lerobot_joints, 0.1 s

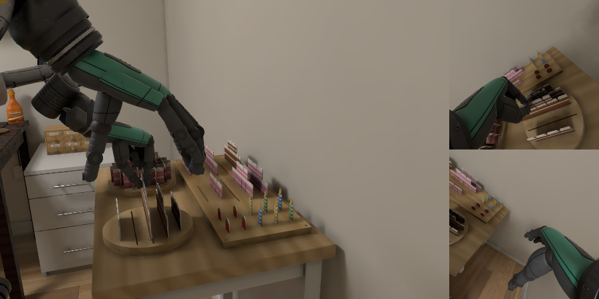R joints 67 64 -19 133 72 -107 49, 432 -244 214, 0 0 -100, 100 0 0, 96, tips 15 -12 123, 21 106 124, 4 106 125, -13 107 122, -28 104 102. L joints 111 34 -96 131 51 -96 103, 452 34 91, 16 3 -99, -98 -12 -16, 0, tips 15 -39 124, 17 -51 126, 6 -45 64, -10 -42 58, -22 -42 52. Torso joints 180. Base. Camera 399 -671 355, 29 92 -28, 95 -30 -1
{"right_j1.pos": 67.3, "right_j2.pos": 63.7, "right_j3.pos": -19.3, "right_j4.pos": 133.0, "right_j5.pos": 71.9, "right_j6.pos": -107.4, "right_j7.pos": 48.8, "right_grip.pos": 100, "right_thumb_x.pos": 14.9, "right_thumb_y.pos": -11.9, "right_thumb_z.pos": 123.1, "right_index_x.pos": 21.1, "right_index_y.pos": 105.6, "right_index_z.pos": 124.2, "right_middle_x.pos": 3.9, "right_middle_y.pos": 106.2, "right_middle_z.pos": 125.3, "right_ring_x.pos": -12.6, "right_ring_y.pos": 106.7, "right_ring_z.pos": 121.6, "right_little_x.pos": -28.2, "right_little_y.pos": 104.3, "right_little_z.pos": 102.2, "left_j1.pos": 111.4, "left_j2.pos": 33.6, "left_j3.pos": -95.8, "left_j4.pos": 130.9, "left_j5.pos": 50.9, "left_j6.pos": -96.4, "left_j7.pos": 103.2, "left_grip.pos": 0, "left_thumb_x.pos": 15.0, "left_thumb_y.pos": -38.9, "left_thumb_z.pos": 123.7, "left_index_x.pos": 16.9, "left_index_y.pos": -51.4, "left_index_z.pos": 125.6, "left_middle_x.pos": 6.4, "left_middle_y.pos": -44.9, "left_middle_z.pos": 64.5, "left_ring_x.pos": -10.3, "left_ring_y.pos": -41.6, "left_ring_z.pos": 57.5, "left_little_x.pos": -21.8, "left_little_y.pos": -41.6, "left_little_z.pos": 51.9, "t1.pos": 179.5, "forward.pos": 0.0, "left.pos": 0.0, "turn_left.pos": 0.0}

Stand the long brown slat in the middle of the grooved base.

{"right_j1.pos": 67.2, "right_j2.pos": 63.7, "right_j3.pos": -19.3, "right_j4.pos": 133.0, "right_j5.pos": 71.9, "right_j6.pos": -107.4, "right_j7.pos": 48.8, "right_grip.pos": 100, "right_thumb_x.pos": 14.9, "right_thumb_y.pos": -11.9, "right_thumb_z.pos": 123.1, "right_index_x.pos": 21.1, "right_index_y.pos": 105.6, "right_index_z.pos": 124.3, "right_middle_x.pos": 3.9, "right_middle_y.pos": 106.2, "right_middle_z.pos": 125.3, "right_ring_x.pos": -12.6, "right_ring_y.pos": 106.7, "right_ring_z.pos": 121.6, "right_little_x.pos": -28.2, "right_little_y.pos": 104.3, "right_little_z.pos": 102.2, "left_j1.pos": 111.4, "left_j2.pos": 33.5, "left_j3.pos": -95.8, "left_j4.pos": 130.8, "left_j5.pos": 50.9, "left_j6.pos": -96.4, "left_j7.pos": 103.2, "left_grip.pos": 0, "left_thumb_x.pos": 17.0, "left_thumb_y.pos": -45.9, "left_thumb_z.pos": 121.7, "left_index_x.pos": 17.8, "left_index_y.pos": -45.0, "left_index_z.pos": 122.7, "left_middle_x.pos": 6.4, "left_middle_y.pos": -45.0, "left_middle_z.pos": 64.5, "left_ring_x.pos": -10.5, "left_ring_y.pos": -41.8, "left_ring_z.pos": 57.5, "left_little_x.pos": -21.4, "left_little_y.pos": -41.6, "left_little_z.pos": 51.8, "t1.pos": 179.5, "forward.pos": 0.0, "left.pos": -0.2, "turn_left.pos": 0.0}
